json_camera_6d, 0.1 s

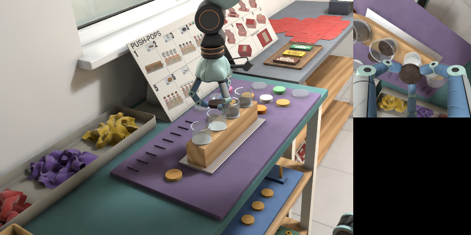R 108 -31 1066, 10 87 48, -58 45 -68, 39, tips 0 -31 135, 22 12 132, -23 12 132. Base. Camera 651, -10 -87 -48
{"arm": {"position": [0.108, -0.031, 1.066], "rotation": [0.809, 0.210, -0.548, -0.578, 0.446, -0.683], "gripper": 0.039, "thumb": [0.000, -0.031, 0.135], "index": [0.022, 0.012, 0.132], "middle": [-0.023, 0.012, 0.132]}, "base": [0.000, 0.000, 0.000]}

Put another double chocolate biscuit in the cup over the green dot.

{"arm": {"position": [0.108, -0.030, 1.066], "rotation": [0.810, 0.211, -0.548, -0.578, 0.446, -0.683], "gripper": 0.025, "thumb": [0.000, -0.022, 0.131], "index": [0.014, 0.007, 0.129], "middle": [-0.013, 0.007, 0.127]}, "base": [0.000, 0.000, 0.000]}
